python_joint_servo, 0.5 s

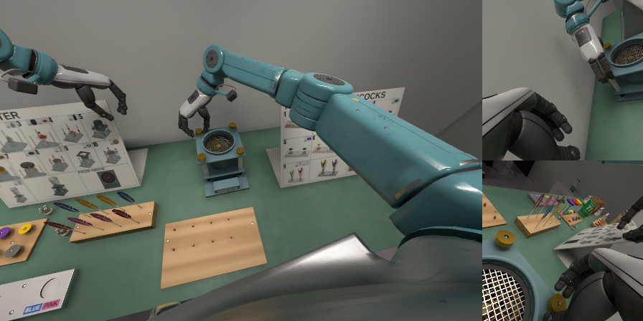R joints 91 10 -79 46 110 -73 -63, 597 -20 154, 0 0 -100, -7 100 0, 31, tips 15 24 125, 21 70 126, 4 70 125. L joints 83 29 -45 68 77 -84 -24, 634 189 253, 0 0 -100, -59 80 0, 19, tips 15 -30 125, 21 -64 126, 4 -64 125. Torso joints 268. Base. Head -19 53. Camera 154 -24 535, 57 -20 -80, -33 -95 0
right.servo_j([1.586, 0.168, -1.372, 0.809, 1.911, -1.269, -1.093])
right.gripper.move(0.031)
right.move_thumb(0.015, 0.024, 0.125)
right.move_index(0.021, 0.070, 0.126)
right.move_middle(0.004, 0.070, 0.125)
left.servo_j([1.456, 0.513, -0.782, 1.192, 1.339, -1.465, -0.426])
left.gripper.move(0.019)
left.move_thumb(0.015, -0.030, 0.125)
left.move_index(0.021, -0.064, 0.126)
left.move_middle(0.004, -0.064, 0.125)
torso.move(0.268)
base.move(0.000, 0.000, 0.000)
head.move(-0.331, 0.921)

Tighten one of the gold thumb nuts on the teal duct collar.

right.servo_j([1.588, 0.161, -1.371, 0.793, 1.913, -1.281, -1.110])
right.gripper.move(0.020)
right.move_thumb(0.015, 0.030, 0.125)
right.move_index(0.021, 0.064, 0.126)
right.move_middle(0.004, 0.066, 0.126)
left.move_index(0.021, -0.065, 0.126)
head.move(-0.329, 0.921)
